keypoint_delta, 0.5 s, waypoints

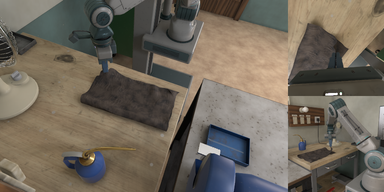R -109 515 517, 0 100 -1, -29 1 96, 2. Camera 590, 6 79 60, 100 -8 0

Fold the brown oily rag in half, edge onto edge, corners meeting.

R502542529499501506501501498
